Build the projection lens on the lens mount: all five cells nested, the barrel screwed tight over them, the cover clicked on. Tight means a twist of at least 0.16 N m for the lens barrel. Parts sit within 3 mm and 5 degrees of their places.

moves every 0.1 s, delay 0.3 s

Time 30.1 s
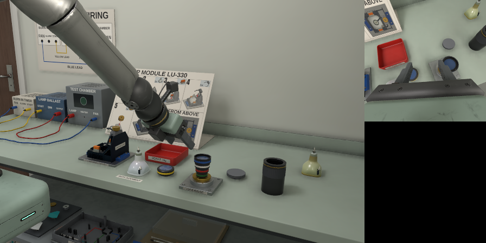C514 R503574471545571554578498438064e425474391

R485515508499488501500e511507500
R485522508500492501500e516511496
R490523505e517514493
R496520502
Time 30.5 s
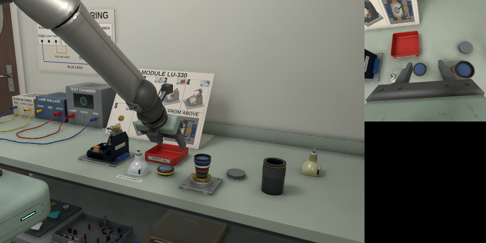C514 R496576475528573562591500460064e427475392

R499511501
R500503500
hold
hold
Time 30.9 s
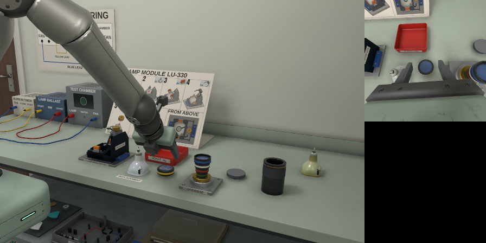C514 R491585477523573564594501466064e434481389

R501506503
R502513507
R503518507
R502518504
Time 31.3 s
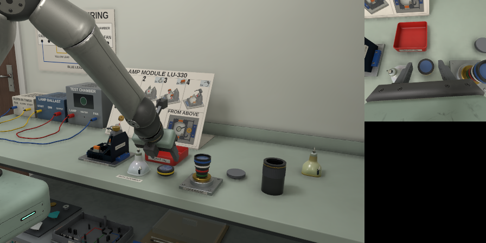C514 R491586477523573564594500466064e435482389

R501515502
R500511501
R499506500
hold
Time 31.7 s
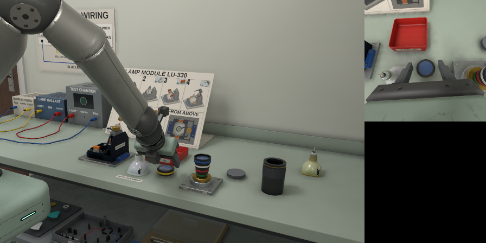C514 R492593480523573564594500466064e441488389

R500500500
R500500500500500500476
R500500500
hold
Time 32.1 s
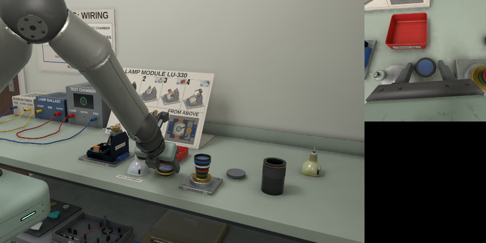C514 R492596480523573564594500466064e443490387

hold
R500499500
R500494500500501500500
R501487500500502500500
R502480499500506499500
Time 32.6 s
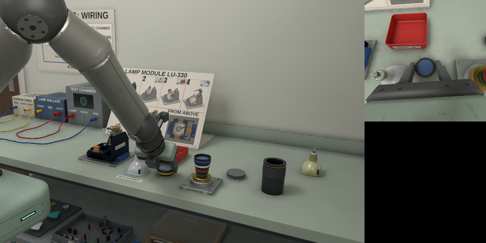C514 R492596480523573564594500466051e443490387

R504475497500511499500
R508472494500514500500
R512471492500516500500
R517474489500517500500
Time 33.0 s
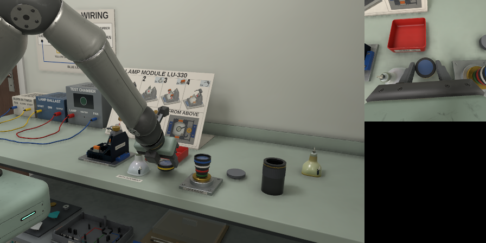C514 R493591480526573563592500462051e439486389

R521478485500517500500
R526482482500517500500
R529485479499518500500
R529488479499518500500
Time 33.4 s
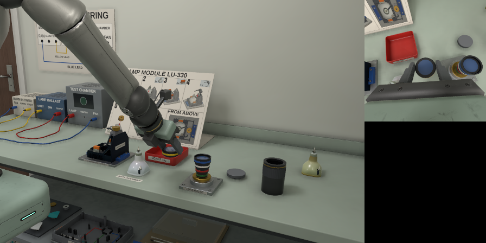C514 R498579476540573555581500441051e428475395

R527491480500517500500
R524494481500514500500
R520496485500511499500
R513502490499506499500
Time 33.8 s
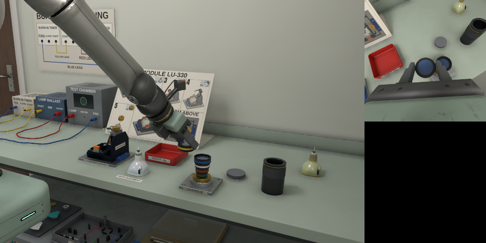C514 R510572467553574542562500422051e421470407

R507508494
R503507498500500500500
hold
hold
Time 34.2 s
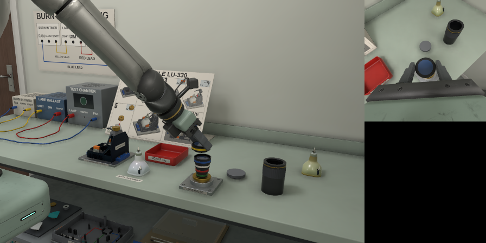C514 R518571461560573533549500413051e420469413

hold
R500503500
R500505500
R500505500
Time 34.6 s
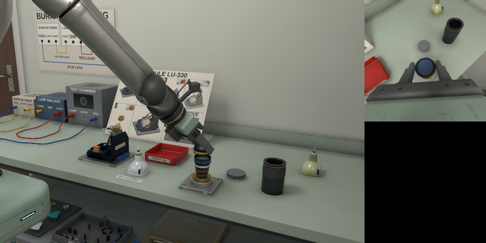C514 R519573460560573533549500413051e422470411

R500504500
R500504500
R500504500
hold
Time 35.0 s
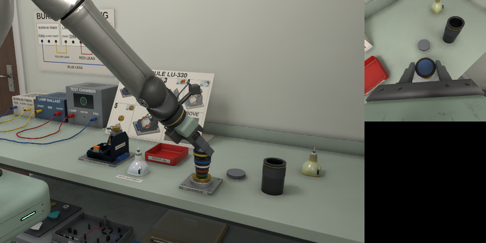C514 R519574460560573533549500413051e424471410

hold
R500501500500500500514
hold
hold
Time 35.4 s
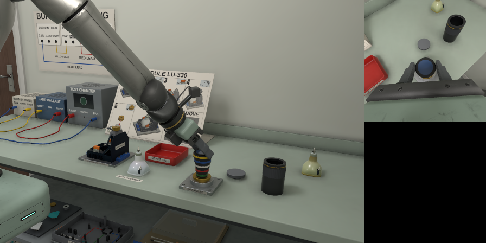C514 R519576460560573533549500413051e426472408

hold
R500498500
R504490499501501499500
R510484498501503497506
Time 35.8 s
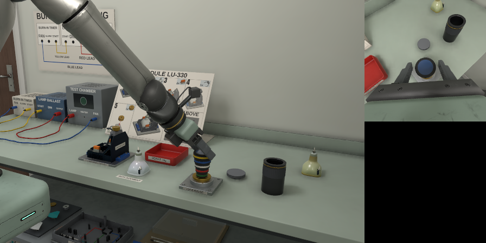C514 R519576460560573533549500413065e426473407

R526491494502505494500
R543500491503506492509
R552505486504507491500
R551504488504507491505
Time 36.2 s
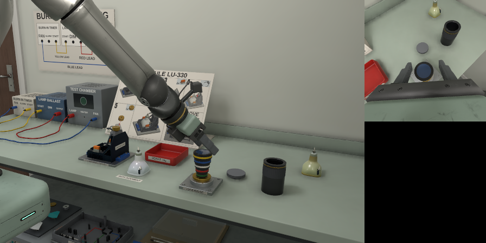C514 R523572460563571532546499411071e424471409

R550504487505507491500
R547504489504506491500
R537503491503505492500
R524502494502504495500
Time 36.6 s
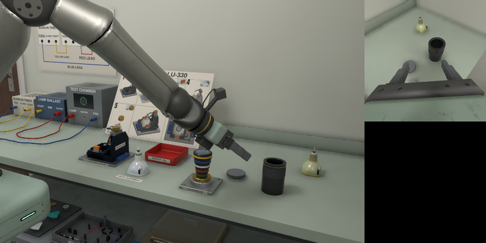C514 R544574454574561529537499407081e439484396

R512501496501502497500
R504500500501500499505
hold
R500500500500500500497
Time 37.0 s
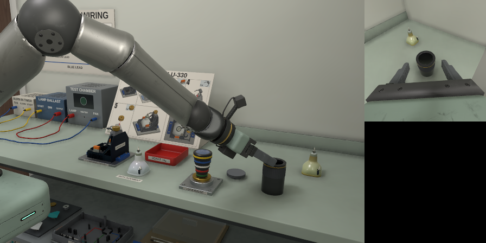C514 R558575451581552525530500405081e449496390

hold
hold
R505507503
R511515505
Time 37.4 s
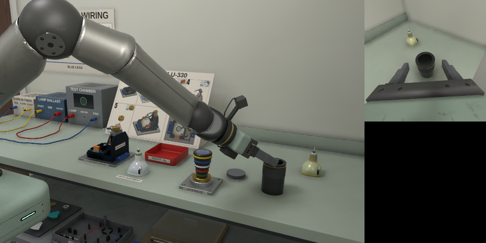C514 R559575451581552526530500405083e449497389

R517523506
R519524505
R516521505
R511514503
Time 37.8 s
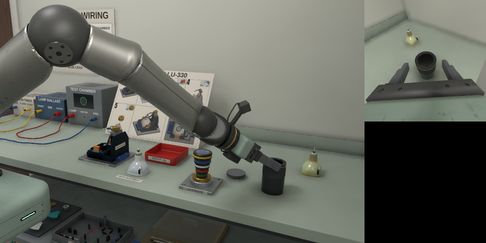C514 R562579452581552526530500405083e452500390

R505506502500500499500
hold
R500500500
R500500500500500500464
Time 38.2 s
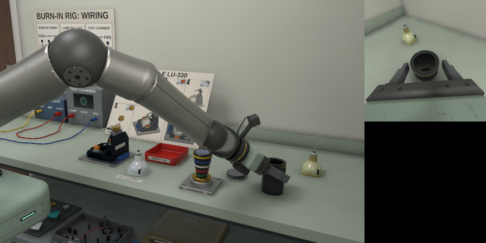C514 R569587454581552526530500405083e458509393

hold
hold
hold
R500499500
